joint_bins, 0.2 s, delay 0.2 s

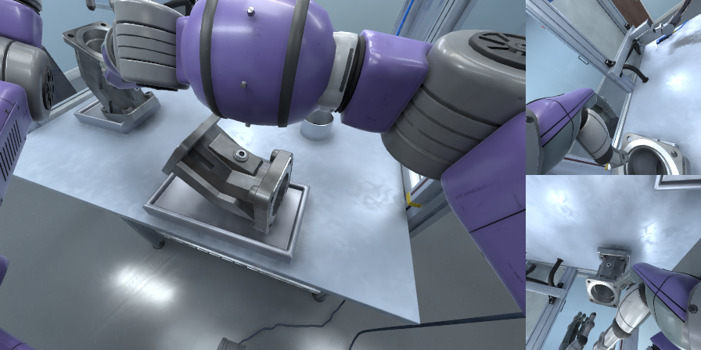R joints 124 -15 -87 82 -146 38 78, 475 393 239, 54 77 34, -3 42 -91, 96, tips 15 -12 123, 21 104 125, 4 106 125, -13 106 121. L joints 115 47 -27 69 14 -109 18, 569 530 272, -7 22 -97, -72 -68 -11, 62, tips 15 -9 124, 21 -85 125, 4 -85 125, -13 -86 121. Torso joints 375. Camera 175 25 349, 60 21 -77, 33 -94 0

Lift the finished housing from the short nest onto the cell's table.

126 129 127 126 129 123 125 254 128 128 128 128 128 128 128 128 128 128 128 128 125 128 130 127 129 129 129 163 128 128 128 128 128 128 128 128 128 128 128 128 128
